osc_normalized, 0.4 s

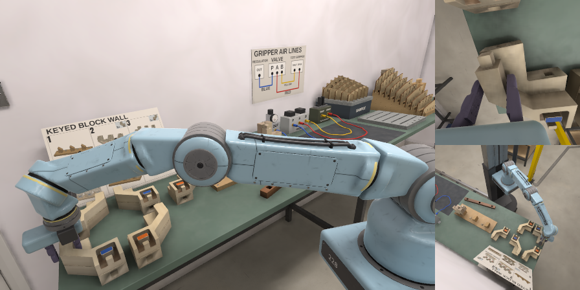R 776 -189 50, 7 -12 -99, -90 -44 0, 36. Camera 479 292 455, -13 -92 -37, -98 17 -8

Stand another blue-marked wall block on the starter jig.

[0.011, 0.009, -0.010, -0.004, -0.002, 0.001, 0.99]
